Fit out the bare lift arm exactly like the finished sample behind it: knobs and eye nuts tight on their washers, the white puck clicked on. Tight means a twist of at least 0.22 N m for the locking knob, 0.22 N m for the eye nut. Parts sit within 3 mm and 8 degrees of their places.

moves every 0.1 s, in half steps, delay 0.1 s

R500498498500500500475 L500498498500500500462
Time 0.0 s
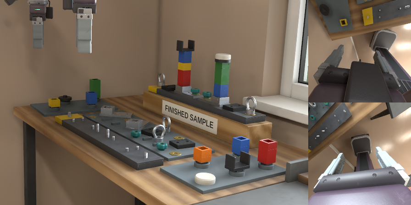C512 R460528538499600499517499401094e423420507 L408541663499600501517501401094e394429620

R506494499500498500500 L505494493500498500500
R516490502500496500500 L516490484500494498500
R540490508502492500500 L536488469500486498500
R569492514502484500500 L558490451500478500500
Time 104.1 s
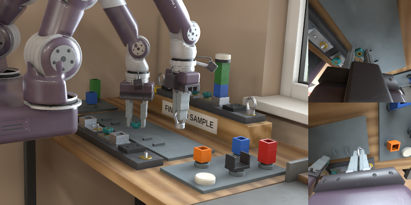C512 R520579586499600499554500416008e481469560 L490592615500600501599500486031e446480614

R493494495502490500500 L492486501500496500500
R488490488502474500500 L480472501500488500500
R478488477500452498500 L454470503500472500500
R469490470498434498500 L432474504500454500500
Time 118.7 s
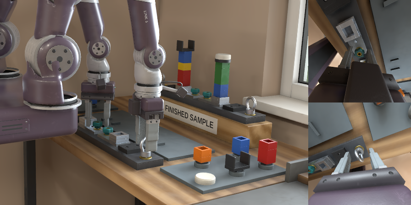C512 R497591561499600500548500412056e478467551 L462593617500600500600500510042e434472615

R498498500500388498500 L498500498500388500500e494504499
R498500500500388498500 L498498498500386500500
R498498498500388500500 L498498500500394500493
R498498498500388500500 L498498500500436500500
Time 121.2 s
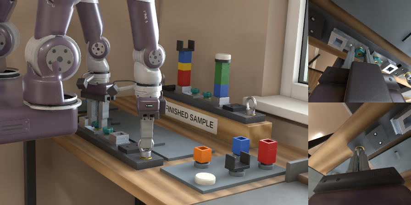C512 R497591561499600499489500599008e477467551 L462593617501600500574500433031e434472615

R500500500500588500500 L498500500500612500500
R500500500500606500500 L498500500500614500500
R500500500500610500500 L498500500500614500500
R500500500500612500500 L498500500500614500500
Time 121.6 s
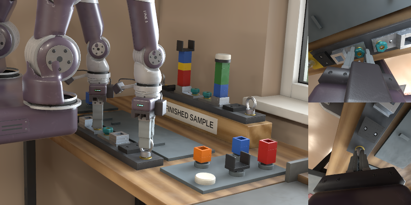C512 R497591561499600499544501590008e477467551 L462593617501600500496500400031e434472615

R500500500500612500500 L498500500500612500500
R500500500500612500500 L498500500500612500500
R500500500500612500500 L498500500500614500500
R500500500500610500500 L498500502500614500500
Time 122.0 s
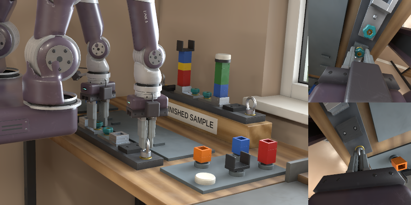C512 R497591561499600499597501525008e477467551 L462593617501600500421501439031e434472615

R500500500500610500500 L498500502500612500500
R500500500500612500500 L498500502502612500500
R500500500500612500500 L498500502502614500500
R500500500500612500500 L498500502500614500500
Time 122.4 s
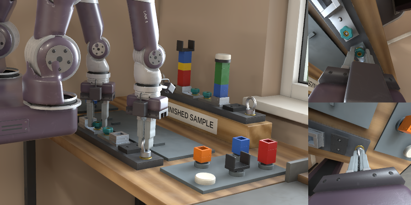C512 R497591561499600499582500443008e477467551 L462594617500600500402500521031e434472615

R500500500500612500500 L498500502500606500500
R500500500500610500500 L498500502500564500500
R500500500500612500500 L498500502500522500514
R500500500500612500500 L498498502500502500511
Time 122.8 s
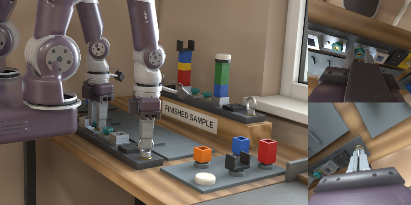C512 R497591561499600499511500401008e477467551 L462594617500600500440500580031e434472615

R500500500500612500500 L500498500
R500500500500612500500
R500500500500610500500 L500500498502492500500
R500500498500610500500 L500500500502452500500
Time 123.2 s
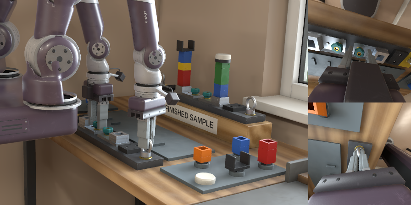C512 R497591561499600499432499427008e478467551 L462594617500600500441500581042e434472615

R500500498500612500500 L498498500500410500500
R500500498500612500500 L498498500500392500500
R500500498500610500500 L500498498500388500500
R500500498500610500500 L500498498500386500500
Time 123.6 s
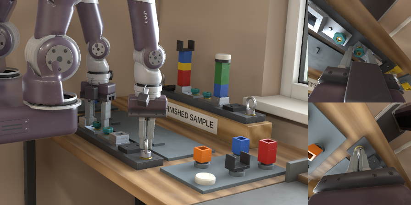C512 R497591561499600500400499504008e478467551 L461594618500600501407500536042e434472615

R500500498500604500500 L500498498500386500500
R498500498500564500500 L498500500500388500500
R498500498500522500540 L498500500500386500500
R498500498500502500540 L498498498500386500500
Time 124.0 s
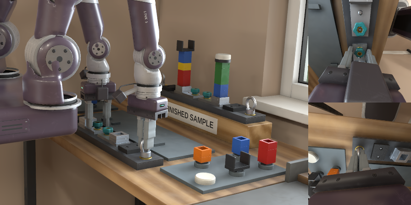C512 R497591561499600500426499568008e478467551 L462594617500600500413500451042e434472615

R498500498500498500540 L500498498500388500500
R500498500500498500513 L500498500500388500500
R498498500500490500500 L498498500500386500500
R498498500500452498500 L498500500500386500500
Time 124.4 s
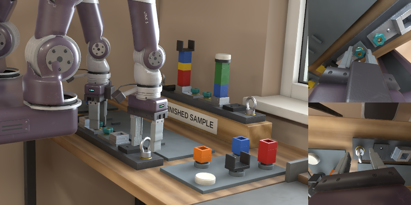C512 R497591561499600500427499568056e478467551 L462593617500600500481500402042e434472615

R498498500500412498500 L498500500500388500500
R498498500500394500500 L498498498500388500500
R498498500500390500500 L498498498500386500500
R498498500500388500500 L498498500500386500500
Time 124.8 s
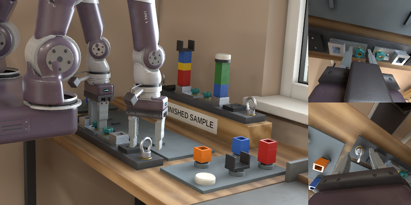C512 R497591561499600500402499518056e478467551 L462594617500600500563500422042e434472615

R498500498500388500500 L498498500500388500500
R498500498500390500500 L498500500500388500500
R498498500500390500500e502500500 L498500500500388500500e492504499
R498498500500388500500 L498498498500386500500
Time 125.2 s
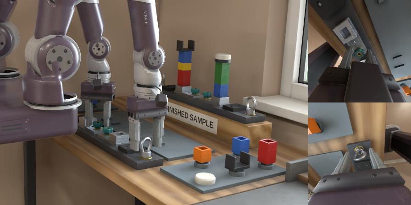C512 R497591561499600500422499438056e478467551 L462594617500600500600500498042e435472615

R498498500500388500500 L498498498502388498500
R498498500500388500500 L498498500502388500500
R500498500500390500500 L498498500500396500493
R500498500500390498500 L500500500500436498500
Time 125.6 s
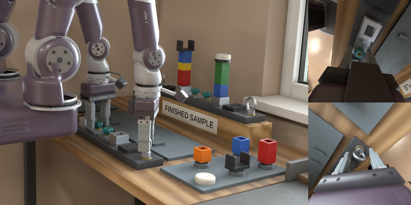C512 R497591561499600500497500400056e478467551 L462593617500600501565500576042e433472615

R498498498500390498500 L498500500500478500460
R498500498500388500500 L498498500500498500500
R498500500498388500500
R498498500498388500500
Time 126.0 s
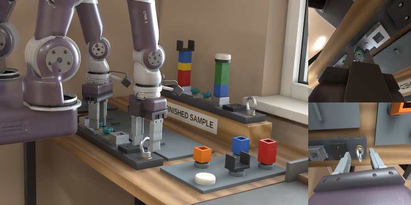C512 R497591561499600500573501432056e478467551 L462594617500600500541500591031e433472615

R498498500500390500500 L500498500500510500500
R498498500500390500500 L500498500500550500500
R500498500500388500500 L500498500500590500500
R500498500500390500500 L500498500500608500500
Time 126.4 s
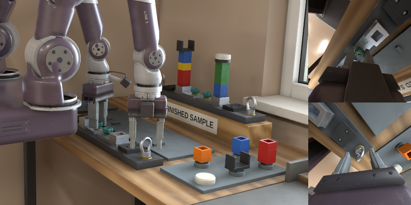C512 R497591561499600499599501512056e478467551 L462594617500600500556500583031e433472615

R498500500500390498500 L498498500500614500500
R498500500502388498500 L498498500500614500500
R498498500500388500500 L498498500500612500500
R498498498500390500500 L498498500500612500500
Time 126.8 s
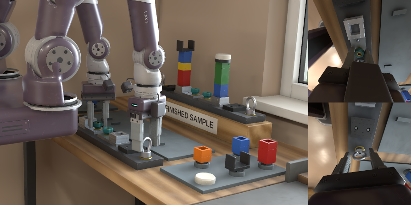C512 R497591561500600500556500583056e478467551 L462594617500600501599500513031e433472615

R500498500500398500460 L498498500500614500500
R500498500500438500460 L498498500500614500500
R498498500500478500461 L498498500500606500500
L498498500500564500500
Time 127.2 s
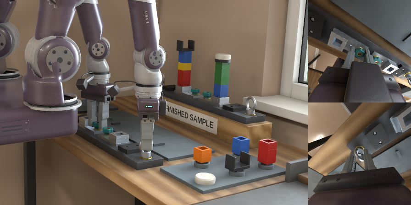C512 R497591561499600499490500599016e478467552 L462594617500600501573500432031e434472615

L498498500500520500500
hold
hold
L498498500500548500500
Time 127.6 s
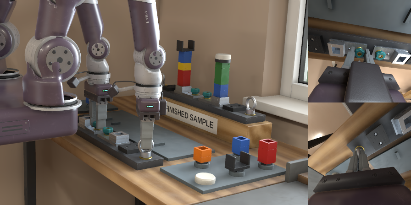C512 R497591561499600499488500599008e478467552 L462594617500600501551500414031e434472615

L498498500500598500500
R498498500500502498500 L498498500500612500500
L498498500500612500500
L498498500500614500500
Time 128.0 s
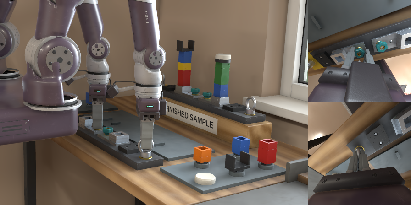C512 R497591561499600499489501599008e478467552 L462594617501600500496501400031e434472615

R498498498502508500500 L498498500500614500500
R498498498502548500500 L498498500500612500500
R498498498500588500500 L498498500500612500500
R498498500500606500500 L498498500500614500500
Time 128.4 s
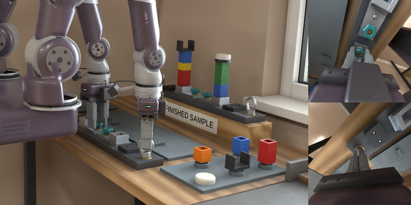C512 R497591561499600500505500600008e478467551 L462594617501600500421501439031e434472615

R498498500500612500500 L498498500500614500500
R498498500500610500500 L498498502500612500500
R498498500500610500500 L498498502500612500500
R498498500500612500500 L498498500502614500500
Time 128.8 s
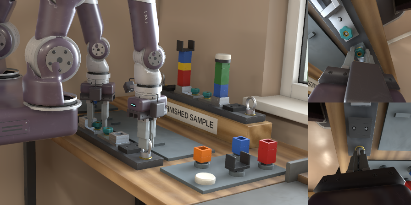C512 R497591561499600500577500563008e478467551 L462594617500600500402500522031e434472615

R498498500500612500500 L498498500502606500500
R498498500500612500500 L498498500500566500500
R498498500500610500500 L498498500500522500515
R500498500500612500500 L498498500500502500511
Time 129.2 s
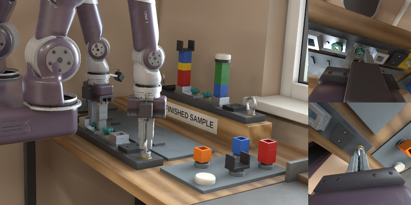C512 R497591561500600500598500482008e478467552 L462594617501600500440500580031e434472615

R500498500500612500500
R500498500500612500500
R500498500500612500500 L500500500500490500500
R500498500502610500500 L500500500500452500500
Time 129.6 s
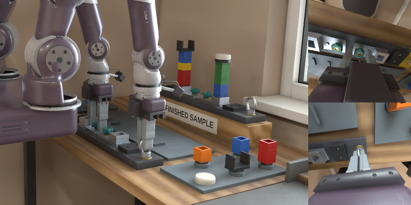C512 R497592561500600499551500414008e478467552 L461594617501600500441500581042e434472615

R500498500502612500500 L500498500500410500500
R500498500500612500500 L498498500500390500500
R500498500500612500500 L498498498500388500500
R500498500500612500500 L498498498500388500500
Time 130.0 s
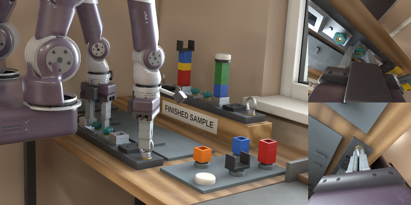C512 R497592561499600499468499405008e478467552 L462594618501600500406500535042e434472615

R500498498500610500500 L500500500500386500500
R500498498502610500500 L500500500500386500500
R500498498500612500500 L498498498500388500500
R500498498500612500500 L498498498500388500500
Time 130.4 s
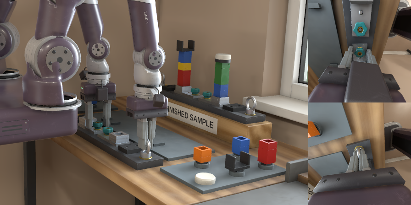C512 R497592561499600499408499462008e478467552 L462594618501600500413501451042e434473615

R500498498500612500500 L500498498500388500500
R500498498500612500500 L500498500500388500500
R500498498500604500500 L498498500500388500500
R498498498500564500500 L498500498500386500500
